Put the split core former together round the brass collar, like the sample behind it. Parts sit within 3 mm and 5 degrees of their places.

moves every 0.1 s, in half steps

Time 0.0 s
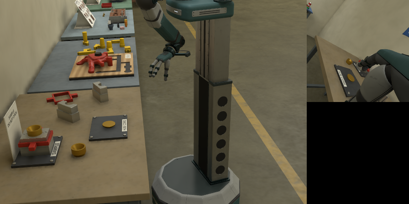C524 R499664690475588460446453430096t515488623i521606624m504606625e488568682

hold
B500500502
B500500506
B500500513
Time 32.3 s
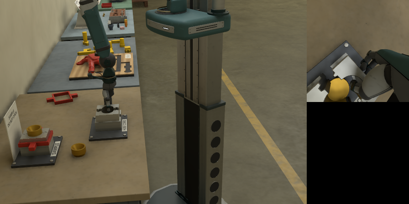C524 R438689652509580441488560579016t518544620i523574596m505576602e430542660

R496500491500508500500
R497500482500508500500m500499500
R500500473
R502500469
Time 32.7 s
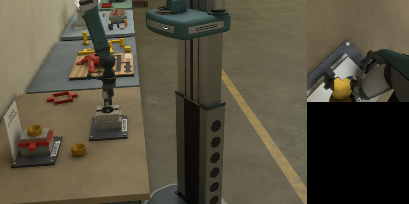C524 R438689649506580440491560579016t518545620i523574596m505577601e430542656

R502500472
R501500477
R501500482i500499500
hold
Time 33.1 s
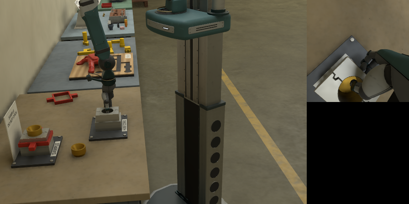C524 R438689644506580440491560579016t518545620i523574596m505577601e431542651

hold
hold
R500484500
R498464504
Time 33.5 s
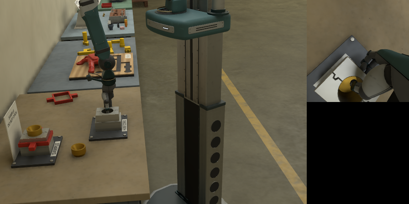C524 R438688644506580440491560579016t518545620i523574596m505577602e431541651

R499440506
R500430503
R500452500t499498501
R502482499t498495503
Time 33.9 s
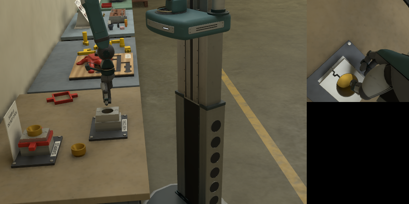C524 R438676645506580440491560579015t518545620i523573596m505575602e434529652

R500498500t498494504
Rt498495503
Rt499497502
hold
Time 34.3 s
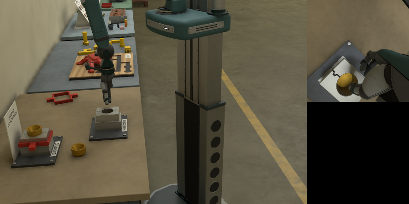C524 R438676645506580440491560579021t515538624i523573596m505575602e434529652

Rt500499501
R500500503
hold
hold
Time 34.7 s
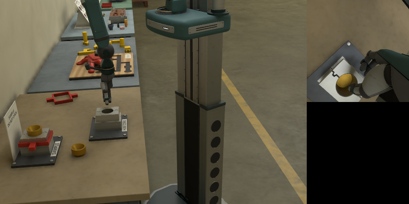C524 R438676645506580440491560579022t515537625i523573596m505575602e434529653

hold
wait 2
R500498500e503498500
Re508498501
Re511498502
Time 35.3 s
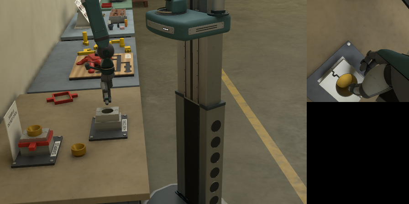C524 R438676645506580440491560579022t515537625i523573596m505575602e434529653

R500500500e511500502
R500500500e511500502
R500502500
hold
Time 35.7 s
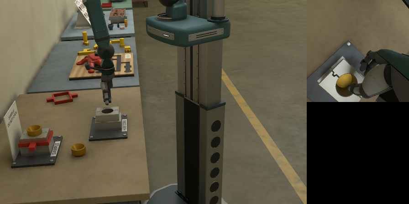C524 R438676645506580440491560579022t515537625i523573596m505575602e436529653

hold
hold
hold
R471504541499496516500
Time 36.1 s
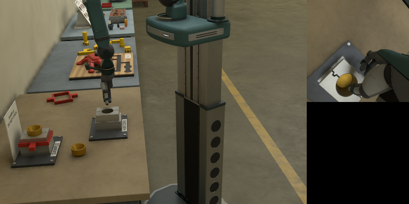C524 R438676645506580440490560579022t515537625i523573596m505575602e436529653

R441508582499492533500
R427510607503488542500
R427510607511486542500
R425508604516482543500
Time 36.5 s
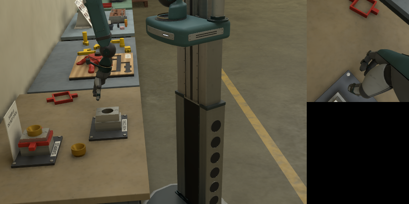C524 R422678666489581443468552579022t515537625i523573596m505575602e433533672

R426508603522480541500
R426508606528480539500
R425510608533478538500
R425510608537478535500
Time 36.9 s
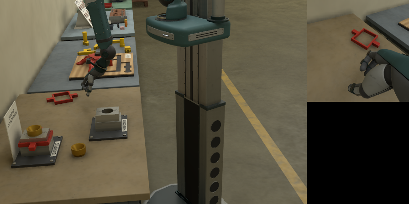C524 R407680687475587457445524580022t515537625i523573596m505575602e433540687

R426510606542478534500
R425508604547478530500
R426510603550478528500
R426510603552480527500
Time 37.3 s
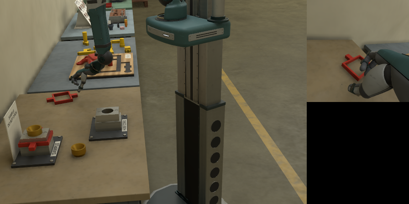C524 R391682708463591481432487572022t515537625i523573596m505575602e435550698

R428510602556482526500
R425510601559484524500
R427512600560486521500
R426512598561488520500
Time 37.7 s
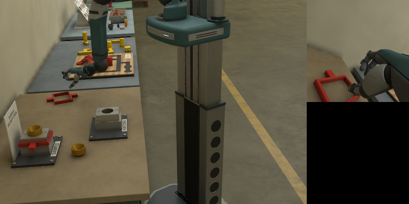C524 R376684729450586512429452551022t515537625i523573596m505575602e437564705

R431512592559492517500
R457508561540496511500
R484502526
R499498506504500502500
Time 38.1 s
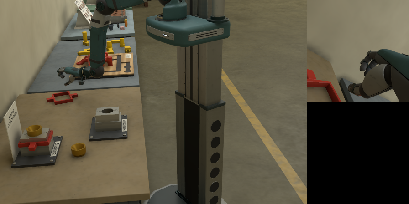C524 R368685740445578529431437536022t515537625i523573596m505575602e439577707

hold
hold
hold
Rt500497501i500502503m500501501
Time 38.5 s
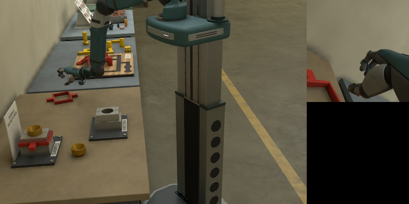C524 R368685740444578529431437536022t515537625i523573596m505575602e439577707

Rt499481503i500513512m500507505
Rt499456499i499534516m500519509
Rt500439487i498547508m500539509
Rt498447482i498541499m499544502
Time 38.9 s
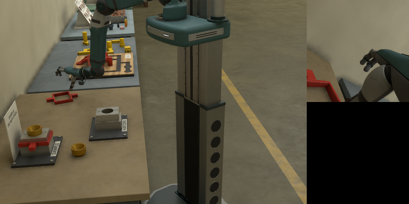C524 R368685740444578529431437536096t515487622i522614612m505604613e439577707

Rt498467483i498522495m499531499
Rt501485488i499509496m500518495
Rt502494494
Rm500504498
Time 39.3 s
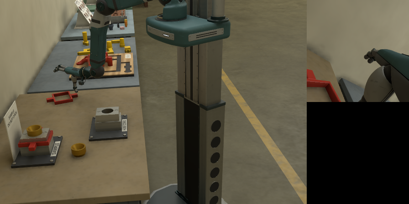C524 R368685740444578529431437536096t515464607i521629607m504630609e439577707

R499516498t500502502i500500501m500500501
R499544498t500510507i500494504m500496502
R495554511500502500500t500503503i500498502m500498501
R490536534500504500500t500509505i500493504m500495502
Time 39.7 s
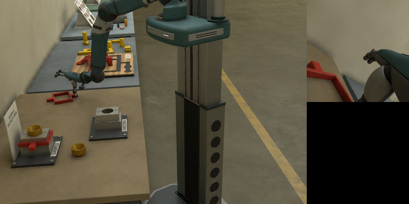C524 R367693742445578529431437537096t515469611i521626610m504627610e441585706

R483512552500506500500t500498499i500500501m500499502
R481502558500506500500t500503502i500497502m500499501
R480500554500506500500
R477500546500504500500m500499501
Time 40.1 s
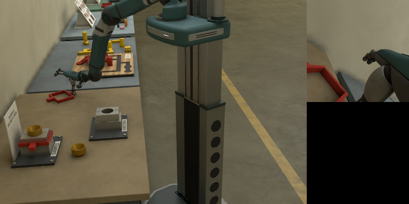C524 R363694753446578532433437540096t516471612i521623612m504626611e444590709

R475500540500504500500t499496498i500502499m500500501
R477498539
R482498530501502502500t499495497
hold
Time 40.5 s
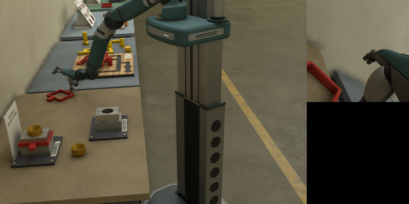C524 R359694760447578533434437541096t515466610i521625611m504626612e447595709

R498500504
hold
Rt500501501
R499484496498500497500t500503502m500499500
R501452487491500491500t500506504i500498502m500497501
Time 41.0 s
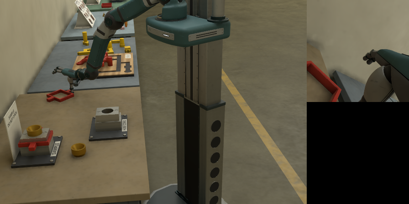C524 R359693760447578533434438541096t515467610i521625611m504626612e447594710

R498444477480500482500t500506504i500497502
R495462466465502469500t500506503i500497502
R492490459455502458500t500501501i500499500m500501500
R490500455454504454500t500506503i500495503m500498501
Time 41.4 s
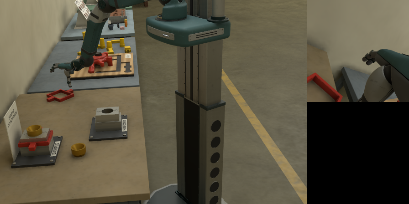C524 R359686753463592515425461553096t515473614i521622613m504623613e441573711

R492522449458504456500t500513507i500489505m500494502
R493550439466502463500t500498498i500502499m499500500
R494558445477500472500t500502501i500499500m500499501
R498534470489500485500t500491495i501507497m500504499
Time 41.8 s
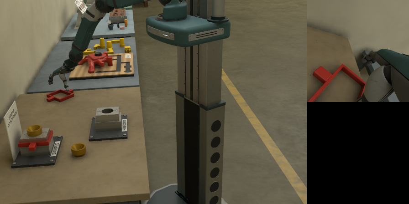C524 R358694741488599492420495560096t515476616i521619614m504622614e439575706

R500508493t500499500i500499501m500500501
Rt500494496i500503499m500501500
hold
R499512498t500497498
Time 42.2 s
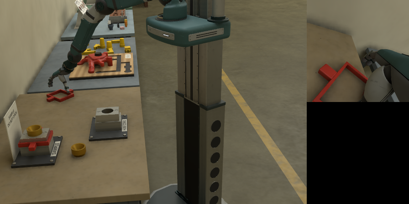C524 R358695740490599490420498560096t515472613i521621614m504622615e439576706

R497532500
R500544500500500500500
R500540500
R500526500
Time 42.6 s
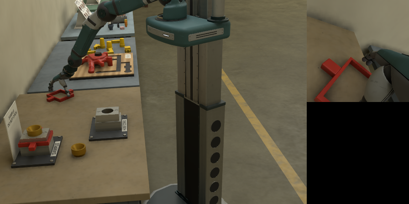C524 R358702740490599490420498560096t515471613i521622613m504623614e441585705

hold
R500502500
hold
hold
Rt500507505i500489508m500489508
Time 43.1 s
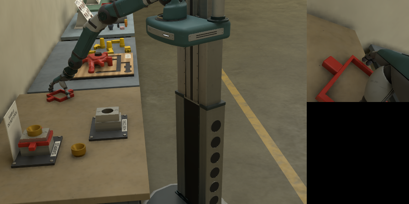C524 R358704740490599490420498560096t515471613i521622613m504623614e441587705

Rt500512507
Ri500487508m500488508
Rt500506503i500493504m500488505
Rt500501500i500494502m500498500
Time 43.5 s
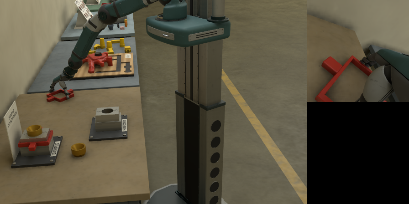C524 R358704740489599491420497560096t515477618i521614620m504612623e441587705

Rt500510503i500486504m500495499
Rt501523507i499480505m500492500
Rt501527507i499479505m500491501
Rt501528507i499476506m500488503
Rt501531506i499474507m500487503
Rt501531506
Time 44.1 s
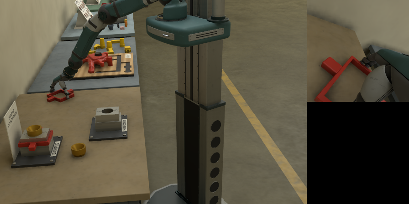C524 R358704740489599491420497560096t516480619i521612621m504611623e441587705

Rt500530506
hold
Rt499525506i501508496m500485503
Ri502506496
Rt499524505i504506496
